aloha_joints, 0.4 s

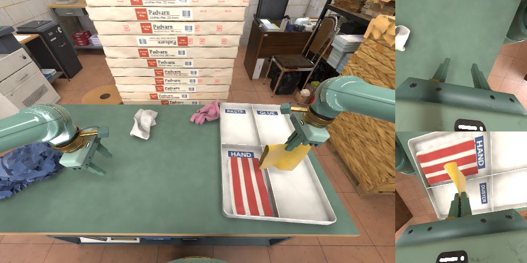R joints 88 63 -95 105 117 -90 -19, 439 -301 1032, 0 14 -99, 100 -5 0, 3. L joints 63 71 -74 118 105 -87 -19, 391 303 1002, 8 -18 -98, -100 0 -8, 50. Torso joints 423. Base. Head 0 48. Camera 118 0 1459, 67 0 -74, 0 -100 0
[1.107, 1.237, -1.290, 2.060, 1.829, -1.514, -0.338, 0.46, 1.543, 1.091, -1.666, 1.839, 2.048, -1.564, -0.328, 0.03, 0.423, 0.000, 0.000, 0.000, 0.001, 0.836]

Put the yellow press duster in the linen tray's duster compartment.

[1.108, 1.236, -1.290, 2.059, 1.830, -1.515, -0.337, 0.46, 1.530, 1.094, -1.656, 1.776, 2.062, -1.567, -0.395, 0.02, 0.423, 0.000, 0.000, 0.000, 0.000, 0.836]
